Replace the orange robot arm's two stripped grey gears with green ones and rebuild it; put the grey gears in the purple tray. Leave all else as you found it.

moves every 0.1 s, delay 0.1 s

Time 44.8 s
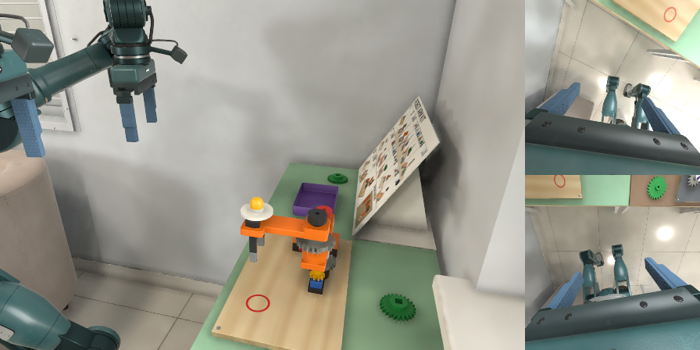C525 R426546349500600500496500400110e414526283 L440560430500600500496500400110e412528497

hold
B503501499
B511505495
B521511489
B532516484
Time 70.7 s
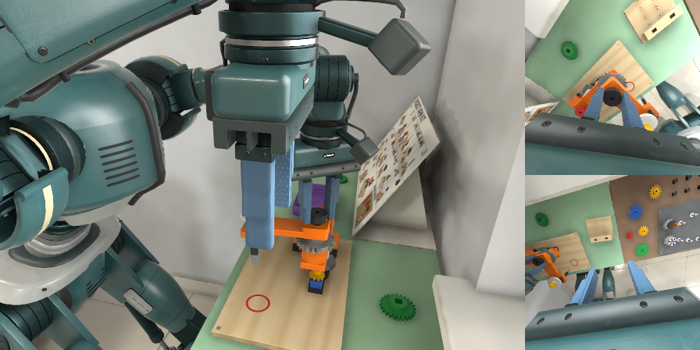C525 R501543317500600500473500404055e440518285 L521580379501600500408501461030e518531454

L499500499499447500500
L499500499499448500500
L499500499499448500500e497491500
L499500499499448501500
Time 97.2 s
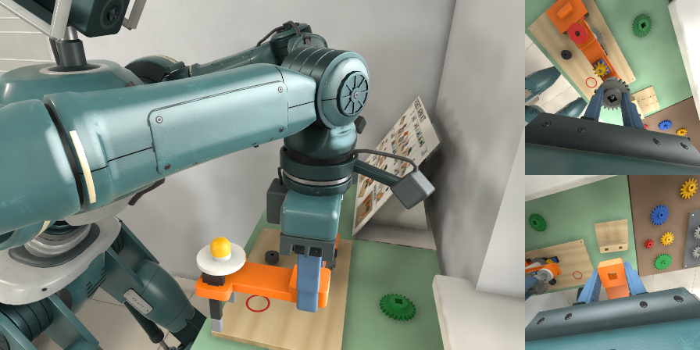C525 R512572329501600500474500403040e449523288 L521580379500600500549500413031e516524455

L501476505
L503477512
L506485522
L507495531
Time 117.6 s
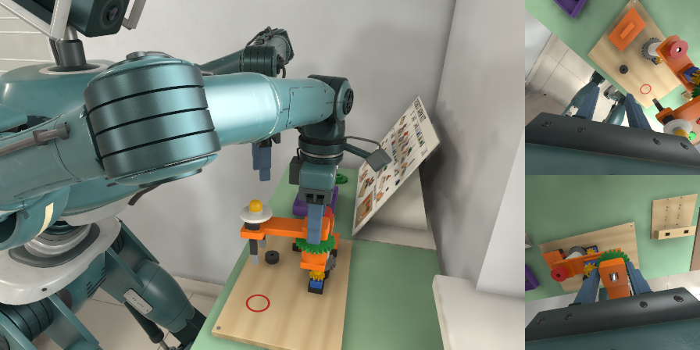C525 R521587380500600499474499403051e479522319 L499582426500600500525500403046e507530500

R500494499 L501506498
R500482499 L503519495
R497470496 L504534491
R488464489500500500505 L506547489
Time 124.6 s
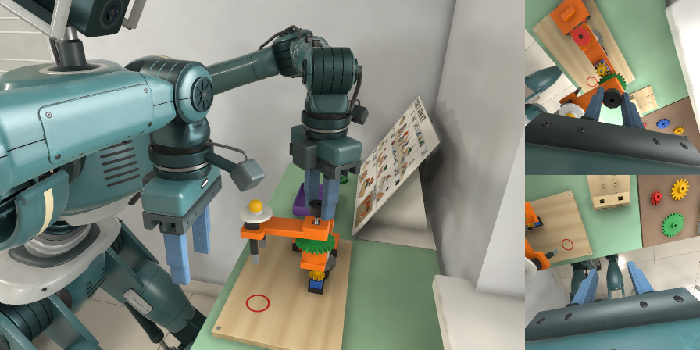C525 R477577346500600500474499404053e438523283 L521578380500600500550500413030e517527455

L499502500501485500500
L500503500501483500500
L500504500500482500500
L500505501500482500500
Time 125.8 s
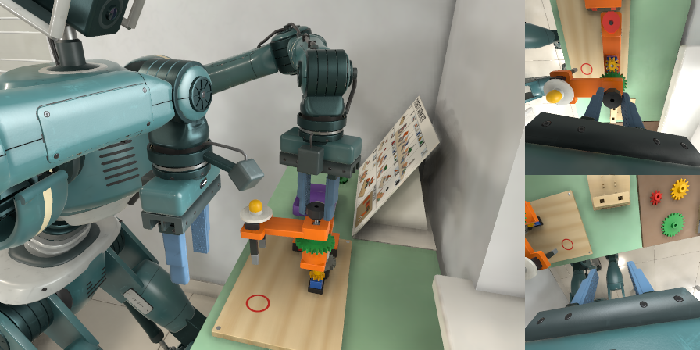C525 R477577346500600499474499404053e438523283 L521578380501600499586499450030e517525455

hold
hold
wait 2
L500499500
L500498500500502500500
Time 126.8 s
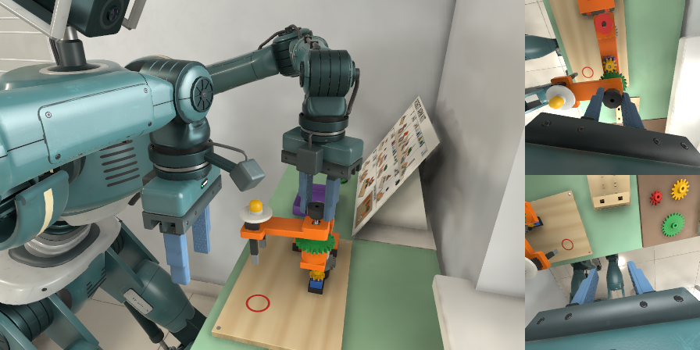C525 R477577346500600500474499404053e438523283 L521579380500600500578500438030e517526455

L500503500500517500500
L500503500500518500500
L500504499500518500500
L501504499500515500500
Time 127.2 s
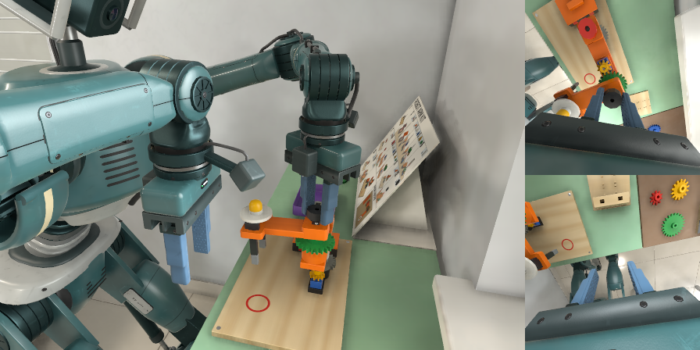C525 R477577346500600500474499404053e438523283 L521580380500600500559500419030e518528455

L501504499500509500500
L500503500
hold
hold
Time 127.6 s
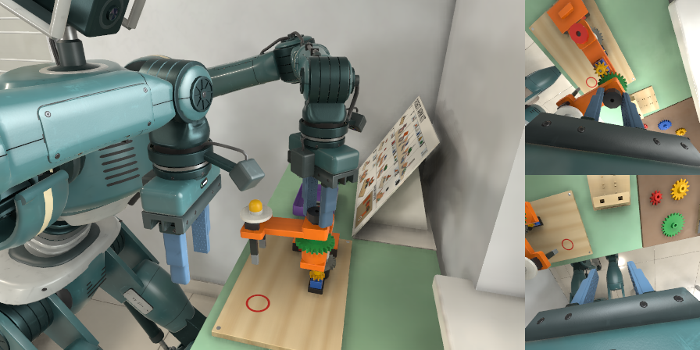C525 R477577346500600500474499404053e438523283 L521581379500600500550500413030e518530455

L500503500500504500500
L500503500500523500500e500500500
L500503500500543500500
L499503500500553500500
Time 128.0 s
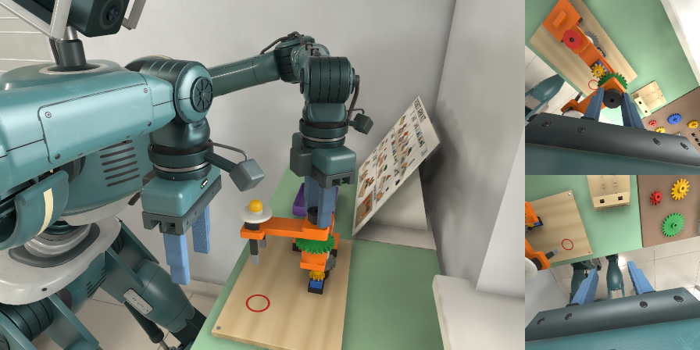C525 R477577346500600500474499404053e438523283 L521581379500600500537500407030e518530455

L499503500500555500500
L499503500500556500500e502508500
L499504501500556500500
L499504501500556500500
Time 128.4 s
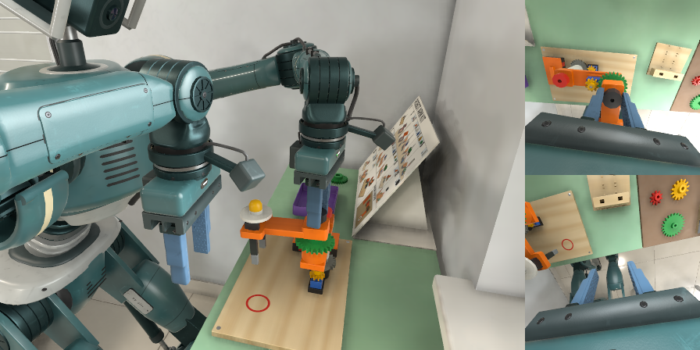C525 R477577346500600500474500404053e438523283 L521581379501600500450500413030e519533454

L499504502501556500500e501505501
L500504502501556500500e501505500
L500504502501556500500e501506500
L500504502501556500500e501506500
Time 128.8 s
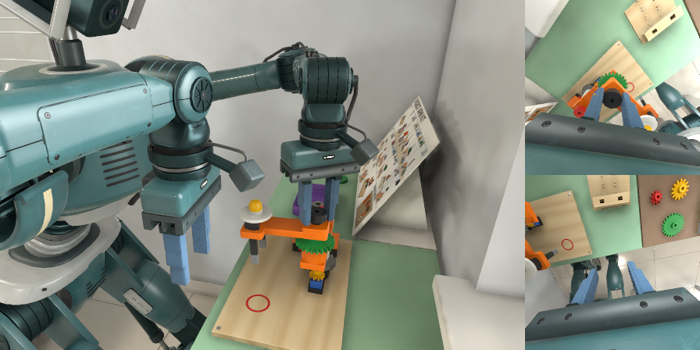C525 R477577346500600500474500404053e438523282 L521581379501600499402500478030e519535454

L500504502501556500500e501506500
L501504502501556500500e501506500
L501504502501556500500
L502505502501556500500
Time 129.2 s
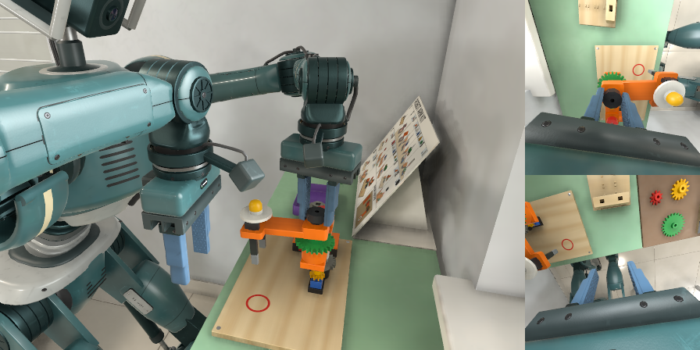C525 R477577346500600500474500404053e438523283 L520581379500600499418500557030e519537454

L502505502501556500500
L502505502500556499500e501504501
L502505502500556499500e501504501
L502505501501556500500e500503500
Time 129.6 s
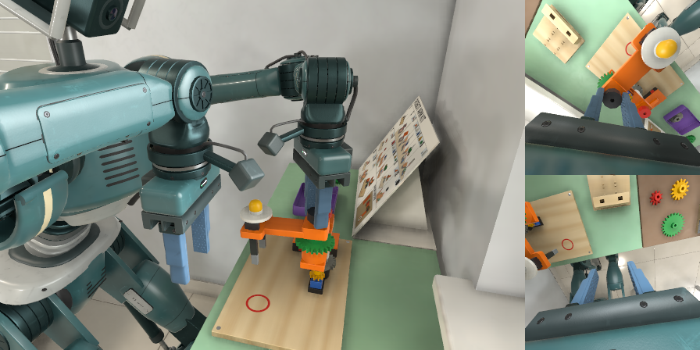C525 R477577346500600500474500404053e438523283 L520581380500600499486500599030e520539454

L502505501501556500500
L503504501500555500500
L503504501500555500500
L503504501500556499500e501504501
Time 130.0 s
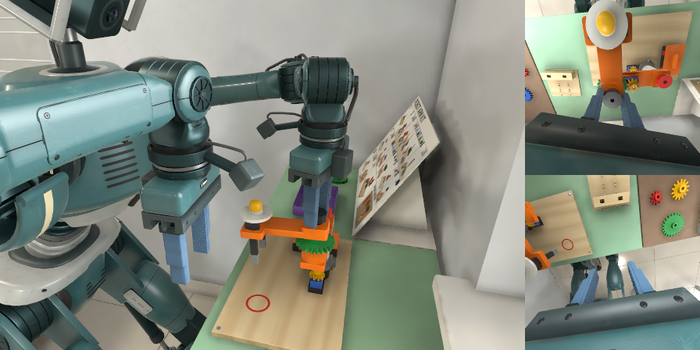C525 R477577346500600500474500404053e438523283 L520581380499600500563500578030e520541453

L502504501500552499500e501503501
L502504501500533500500e500501501
L502504501500512500515e500501501
L502504501500502500508
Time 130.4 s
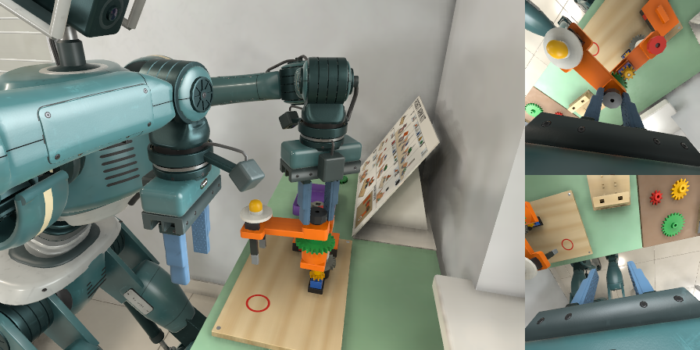C525 R477577346500600500474500404053e438523283 L521581380500600500596500528030e520542453

hold
hold
L499500500500496500500
L499500499500478500500
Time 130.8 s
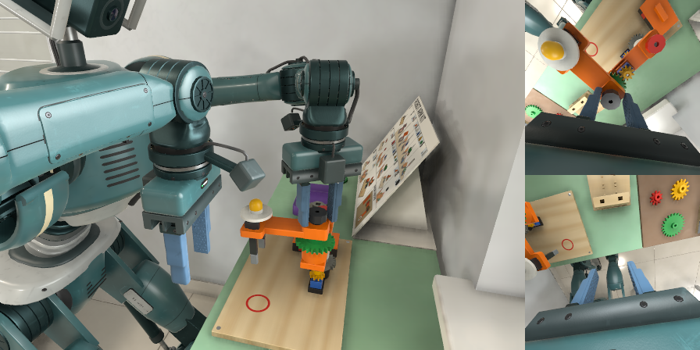C525 R477577346500600500474500404053e438523283 L521582380500600500596500528038e520542454

L499499499500459500500
L499499500500450500500
L499499500500448500500e499493501
L500499499500448500500
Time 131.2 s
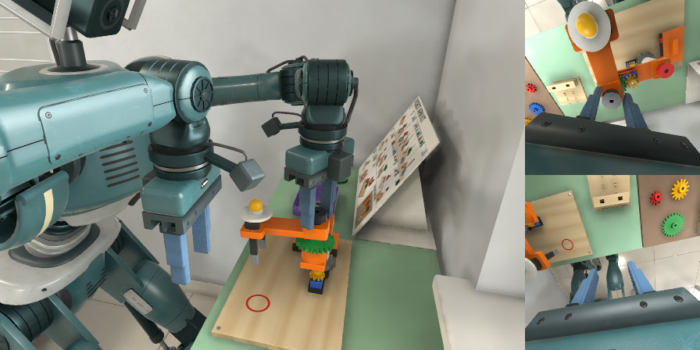C525 R477577346500600500474499404053e438523283 L521582380500600500564500577038e520542454

L501498499500448500500
L500498499500448500500
L500499500500448500500
L500499500500448500500e500496500
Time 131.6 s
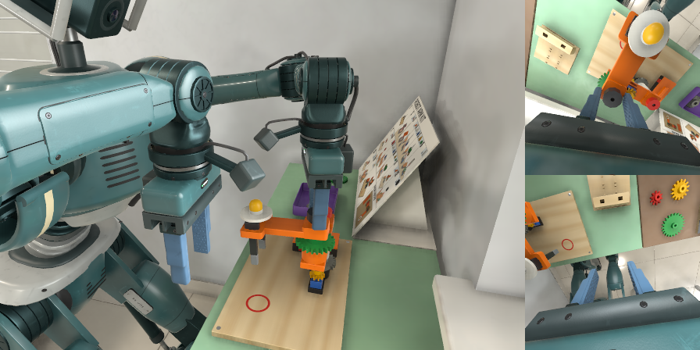C525 R477577346500600500474499404053e438523283 L521581380500600500492500600038e520540453

L500499500500448500500
L500500500500448500500e499493500
L500501500500448500500
L500499500500448500500
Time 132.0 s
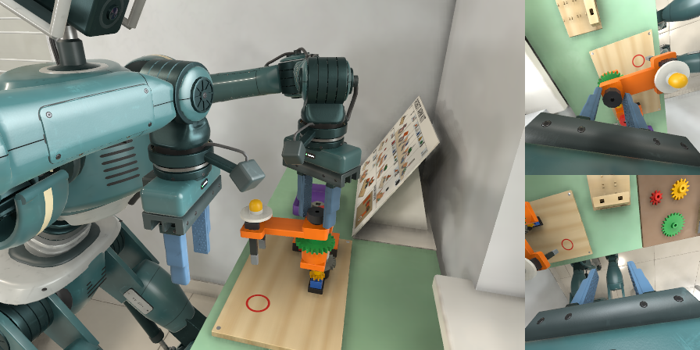C525 R477577346500600499474499404053e438523283 L521581379500600500425500566038e520538454

L499500501500448500500
L500501500500448500500e499494501
L500501500500448500500
L500500500500448500500
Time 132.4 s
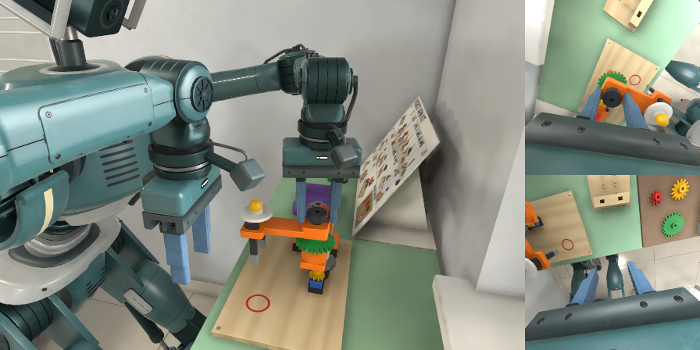C525 R477577346500600500474499404053e438523283 L520581379501600500400501504038e519536454

L500500500500448500500e499495501
L500500500500448500500
L500499500499448500500
L500499500499448500500e498491501
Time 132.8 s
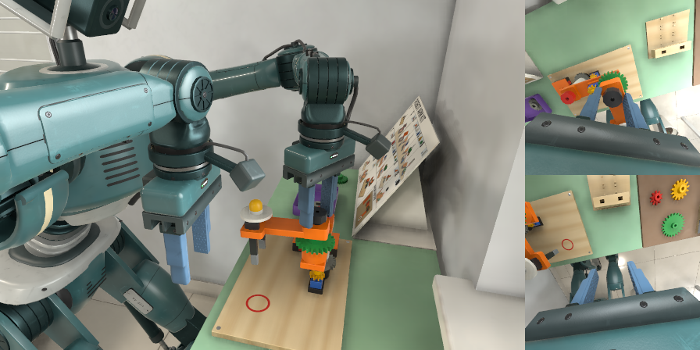C525 R477577346500600500474499404053e438523283 L521581379500600501426501433038e519534454

L501500500500448500500
L501500499500448500500
L501500500500448500500
L500500500500448500500e498492501
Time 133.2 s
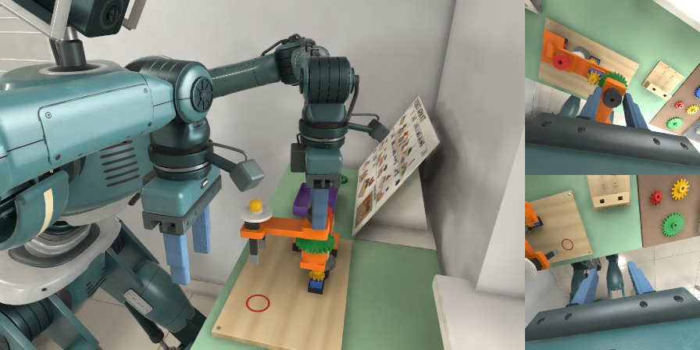C525 R477577346500600500474500404053e438523283 L521581379501600500503500400038e518531454

L499500500500451500500
L500500500500469500500
L500501500500488500500
hold
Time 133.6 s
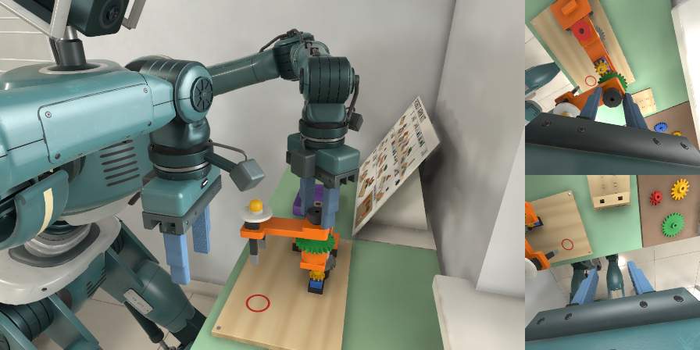C525 R477577346500600500474499404053e438523283 L521581379500600501556501417038e518528454

L500500500500501500483
hold
L500500500500500500500
L500500500
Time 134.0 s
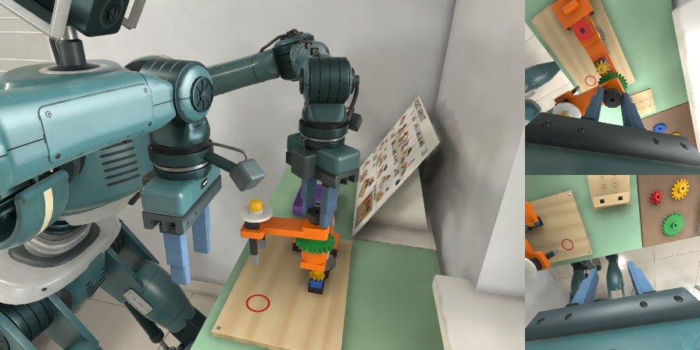C525 R477577346500600499474499404053e438523283 L521581379500600501556501417030e518528454

hold
hold
L500500500500522500500
L500500500500543500500
L500500500500551500500e501504500
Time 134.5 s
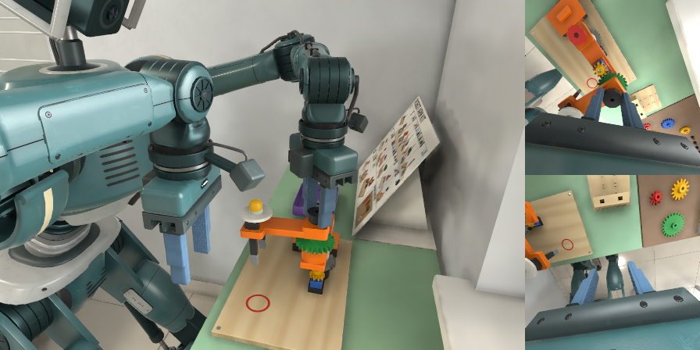C525 R477577346500600500474500404053e438523283 L521581379500600501537500407030e518529454

L500500500500552500500
L500500500500553500500
L499500500500552500500
L499500500500552500500
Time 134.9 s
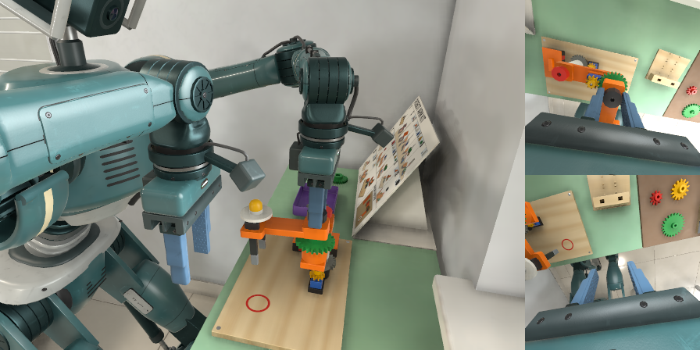C525 R477577346500600500474500404053e438523283 L521581379501600500471500404030e518532454

L499500500500552500500e501504500
L499500501500552500500
L499500501500552500500
L499500501501553500500
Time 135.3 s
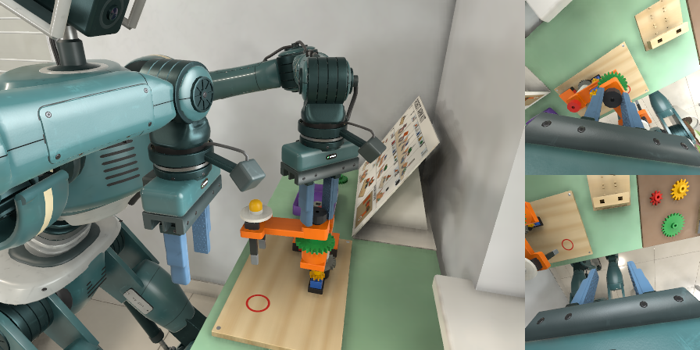C525 R477577346500600500474500404053e438523283 L521581379501600500408501460030e519534454

L499500501501552500500e500502499
L500500501501552500500
L500500501501552500500
L500500501501552500500
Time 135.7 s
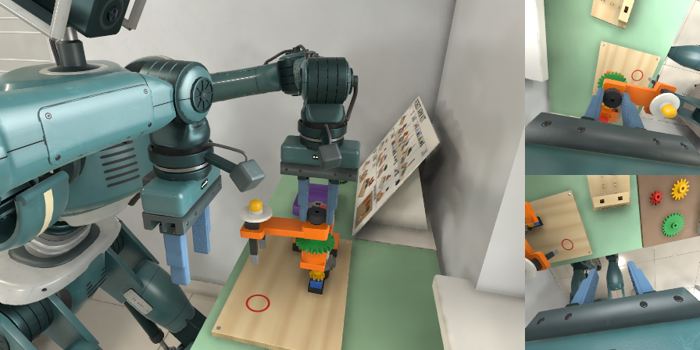C525 R477577346500600500474500404053e438523283 L520581379500600500406501535030e519536454

L500500501501552500500e500502499
L500500501501553500500
L500500501501553500500
L500500501501552500500
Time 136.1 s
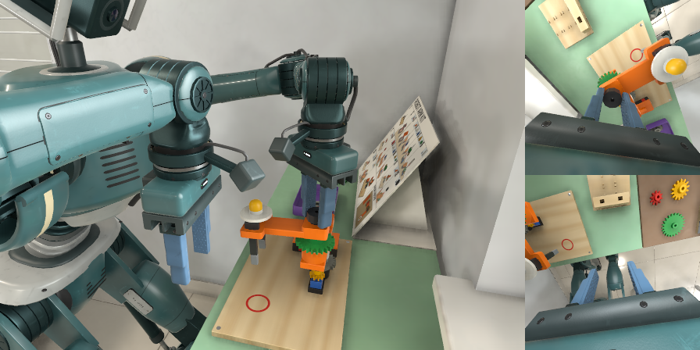C525 R477577346500600500474500404053e438523283 L520581379500600500449500586030e520538454

L500500501501552500500e500501499
L500499501501552500500
L500499501500552500500
L500500500500552500500
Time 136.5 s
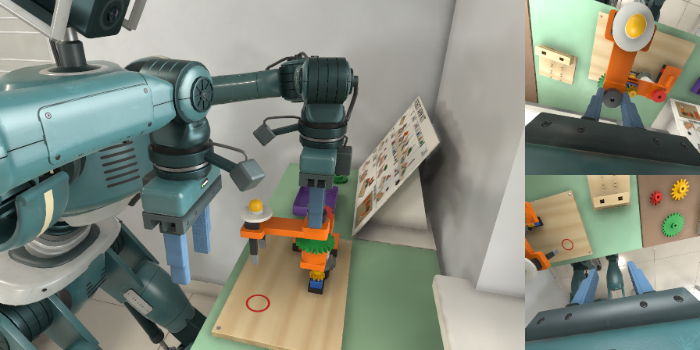C525 R477577346500600500474500404053e438523283 L520581380500600500524500597030e520540454

L500500500501552500500e500501499
L500500500500553500500
L500500500500549500500
L500500500500530500500
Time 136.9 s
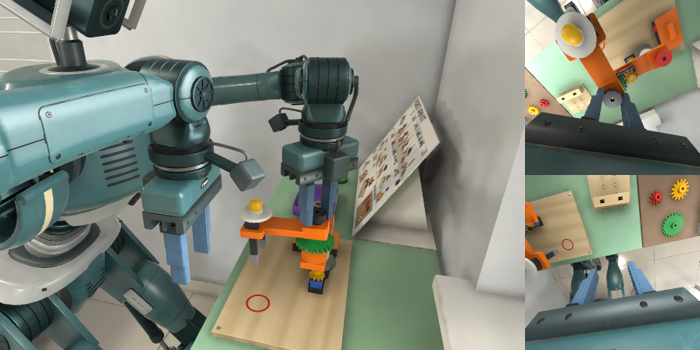C525 R477577346500600500474499404053e438523283 L521581380500600500589500545030e520542453

L500500500500511500514
L500500500500502500509
hold
hold
